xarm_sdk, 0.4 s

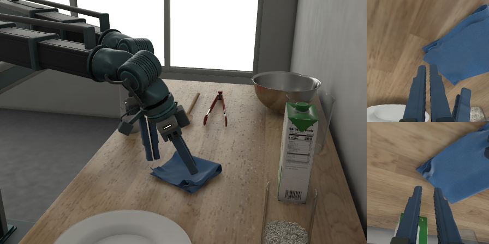R 789 -404 59, 41 17 -90, -31 95 3, 18. L 691 -365 54, 24 -32 -92, 85 53 4, 5. Camera 916 -1172 488, -17 91 -39, 98 19 1
right.set_servo_cartesian([788.9, -403.9, 59.0, 177.8, 26.2, -162.9])
right.set_gripper_position(194)
left.set_servo_cartesian([691.5, -365.2, 54.0, 177.6, 23.2, 120.9])
left.set_gripper_position(56)

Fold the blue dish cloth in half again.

right.set_servo_cartesian([789.2, -390.5, 59.1, 180.2, 26.6, -155.6])
right.set_gripper_position(5)
left.set_servo_cartesian([695.2, -366.6, 52.6, 179.7, 22.1, 124.4])
left.set_gripper_position(0)
